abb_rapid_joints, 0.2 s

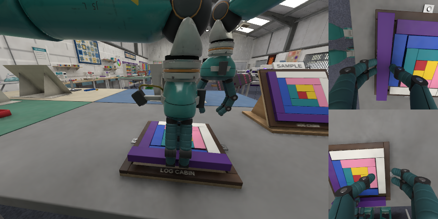R joints 112 41 -105 76 -65 71 -39, 536 -97 107, 0 0 -100, 0 -100 0, 36, tips 0 -27 145, 12 26 146, -12 25 146. L joints 90 34 -75 104 -95 87 88, 391 6 57, 0 0 -100, 100 0 0, 25, tips 0 21 146, 12 -21 146, -12 -20 147. Torso joints 481. Base. Camera 201 11 218, 94 11 -33, 11 -99 0
T_ROB_R: MoveAbsJ [111.8,40.8,-104.8,76.5,-64.9,70.6,-39.2], vmax, fine, tool0;
T_ROB_R: g_MoveTo 35.5;
T_ROB_R: Set_thumb [0.0,-26.8,145.2];
T_ROB_R: Set_index [11.5,26.3,146.2];
T_ROB_R: Set_middle [-11.5,25.5,146.4];
T_ROB_L: MoveAbsJ [89.6,34.4,-75.2,103.6,-94.6,86.9,87.6], vmax, fine, tool0;
T_ROB_L: g_MoveTo 24.6;
T_ROB_L: Set_thumb [0.0,21.3,145.7];
T_ROB_L: Set_index [11.5,-20.5,146.4];
T_ROB_L: Set_middle [-11.5,-20.4,146.9];
Set_torso [480.9];
Set_base [0.0,0.0,0.0];

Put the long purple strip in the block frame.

T_ROB_R: g_MoveTo 35.8;
T_ROB_R: Set_thumb [0.0,-26.4,145.1];
T_ROB_R: Set_index [11.5,26.7,146.1];
T_ROB_R: Set_middle [-11.5,25.8,146.4];
T_ROB_L: MoveAbsJ [89.5,34.0,-75.3,103.2,-94.9,86.7,87.5], vmax, fine, tool0;
T_ROB_L: g_MoveTo 9.7;
T_ROB_L: Set_thumb [0.0,9.4,141.7];
T_ROB_L: Set_index [11.5,-11.9,143.7];
T_ROB_L: Set_middle [-11.5,-10.8,144.0];
Set_base [-0.1,-0.1,0.0];
